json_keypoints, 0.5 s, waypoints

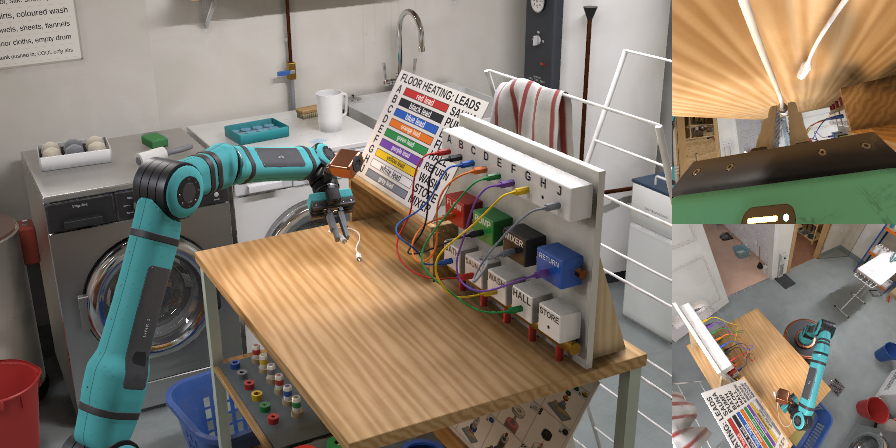R 778 140 66, -22 -77 -60, 96 -27 0, 13. Camera -379 -1627 932, 50 78 -37, 83 -56 -4
{"arm": {"points": [803.9, 232.4, 137.9, 762.2, 144.6, 65.6, 793.7, 135.8, 65.5]}}

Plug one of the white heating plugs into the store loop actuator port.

{"arm": {"points": [799.7, 229.4, 148.3, 765.9, 139.9, 75.2, 785.2, 134.7, 75.3]}}
